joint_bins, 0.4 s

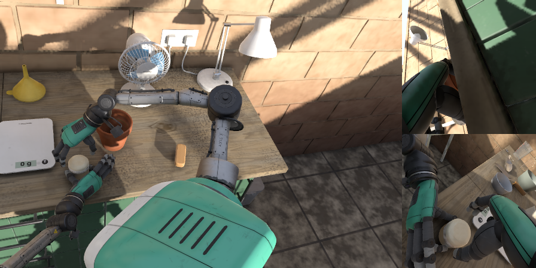R joints -25 116 28 107 135 -47 -44, 488 -252 87, 0 0 -100, 50 87 0, 78, tips 15 0 125, 24 94 126, 6 94 125, -10 40 66, -21 39 59. L joints 91 8 -111 92 -58 -21 63, 475 -264 21, 79 -58 -20, 58 81 -10, 95, tips 13 6 124, 21 -66 126, 4 -142 112, -16 -136 106, -36 -119 90. Torso joints 225. Camera 19 245 974, 16 -67 -72, -87 -44 22

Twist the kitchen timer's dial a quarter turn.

118 128 125 130 126 139 123 210 128 128 128 128 128 128 128 128 128 128 128 128 128 128 128 126 128 128 127 126 128 129 211 128 128 128 128 128 128 128 128 128 128 128 128 128 128 128 129
